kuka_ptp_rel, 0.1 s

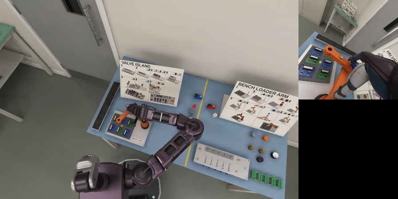R joints 89 59 -99 128 63 -50 35, 432 -103 992, 0 0 -100, 73 69 0, 81, tips 13 -11 103, 20 89 104, 6 90 105, -8 33 56, -18 32 50. Torso joints 705. Base. Camera 35 -217 2076, 41 1 -91, -6 -100 -3

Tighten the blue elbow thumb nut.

PTP_REL {A1 0.06, A2 -0.52, A3 0.07, A4 -1.09, A5 0.62, A6 0.23, A7 -0.70}
SET_middle({middle_x -0.9, middle_y -1.8, middle_z 0.2})
